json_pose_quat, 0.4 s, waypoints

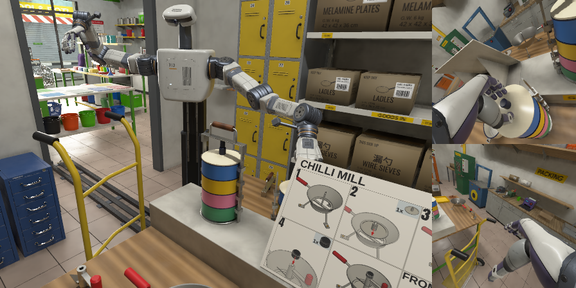R 385 -384 587, 20 36 -91, 98 -4 20, 96, tips 15 -12 123, 21 106 124, 4 106 125, -13 107 122, -28 104 102. L 710 606 234, 10 0 -100, -99 -5 -10, 44, tips 15 -17 124, 21 -76 125, 4 -77 125, -13 -77 122, -28 -79 109. Base. Camera 1531 521 638, -92 -21 -34, -23 97 2
{"right": {"position": [0.385, -0.384, 0.587], "rotation": [0.060, -0.693, -0.689, -0.204], "gripper": 0.096, "thumb": [0.015, -0.012, 0.123], "index": [0.021, 0.106, 0.124], "middle": [0.004, 0.106, 0.125], "ring": [-0.013, 0.107, 0.122], "little": [-0.028, 0.104, 0.102]}, "left": {"position": [0.710, 0.606, 0.234], "rotation": [0.034, -0.723, 0.689, -0.034], "gripper": 0.044, "thumb": [0.015, -0.017, 0.124], "index": [0.021, -0.076, 0.125], "middle": [0.004, -0.077, 0.125], "ring": [-0.013, -0.077, 0.122], "little": [-0.028, -0.079, 0.109]}, "base": [0.000, 0.000, 0.000]}

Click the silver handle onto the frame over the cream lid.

{"right": {"position": [0.385, -0.384, 0.586]}, "left": {"position": [0.690, 0.606, 0.290], "rotation": [0.035, -0.723, 0.689, -0.034], "gripper": 0.045, "thumb": [0.015, -0.018, 0.124]}}
